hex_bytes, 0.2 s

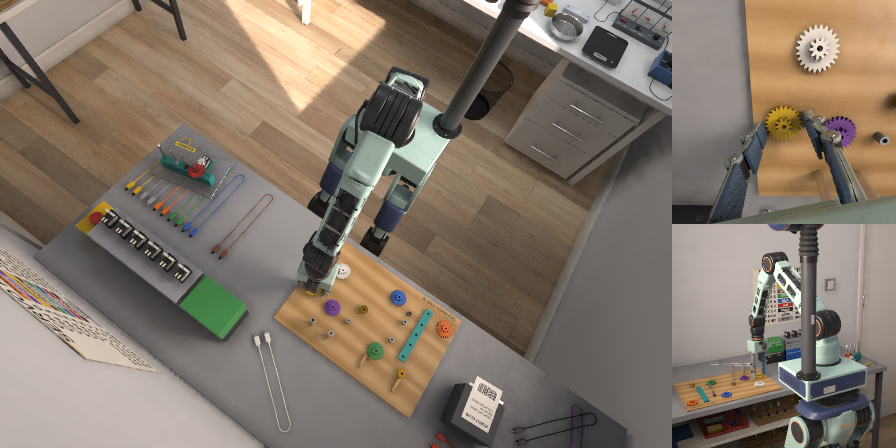R 64 1140 295, 0 100 0, 94 0 -33, 53. Base. Camera 1173, 10 91 40, 99 -11 0

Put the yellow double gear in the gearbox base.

800800800800800800B26800800800
